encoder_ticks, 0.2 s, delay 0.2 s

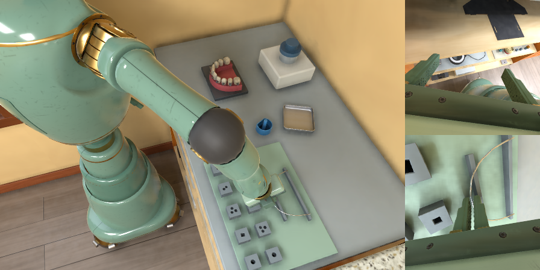R joints 46 103 -113 100 -4 -13 37, 170 -642 913, 35 -23 -91, 76 -50 42, 7. L joints -11 21 -36 96 -143 38 -54, 267 32 804, 32 -69 -65, -86 -50 11, 110. Torso joints 465. Base. Camera -229 -713 1787, 42 36 -83, 64 -77 -1
2566,3221,766,3182,1997,1903,2466,7,1919,2286,1634,3146,425,2483,1436,110,465,0,0,2048

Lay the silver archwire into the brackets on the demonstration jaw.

2562,3222,772,3183,2000,1904,2463,0,1919,2286,1634,3146,425,2483,1436,110,465,0,0,2048
